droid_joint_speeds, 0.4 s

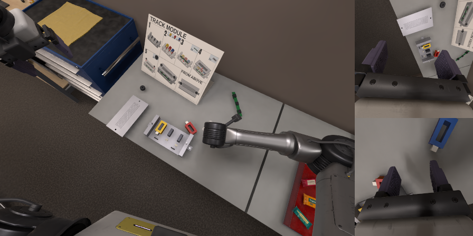R joints 69 30 -100 121 -136 96 126, 419 -113 101, 34 -22 -92, -53 -85 0, 58. L joints -11 109 24 120 108 -84 -99, 400 417 425, 15 0 -99, 70 -71 11, 94. Torso joints 438. Base. Head 14 69. Camera 214 14 712, 35 9 -93, 25 -97 0

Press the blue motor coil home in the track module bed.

[-0.17, 0.21, 0.19, -0.16, 0.15, 0.19, 0.72, 0.38, 0.00, 0.00, 0.00, 0.00, 0.00, 0.00, 0.00, 0.00, 0.000, 0.000, 0.000, 0.000, 0.00, 0.00]
